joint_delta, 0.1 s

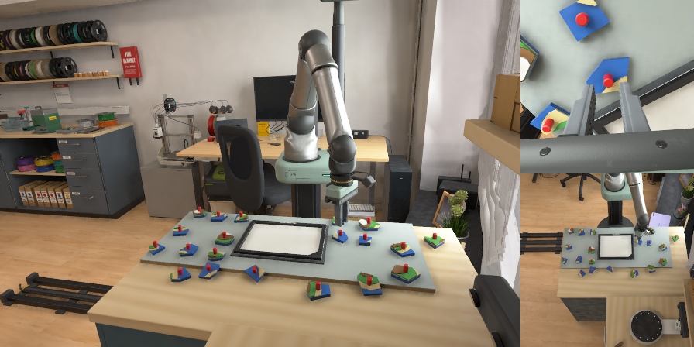R joints -17 37 5 111 -5 32 -36, 491 173 74, 0 0 -100, 88 -48 0, 24. Torso joints 594. Base. Camera 1441 170 544, -92 -24 -31, -23 97 -6

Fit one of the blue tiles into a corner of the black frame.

R500503499502500493502500 B500500500
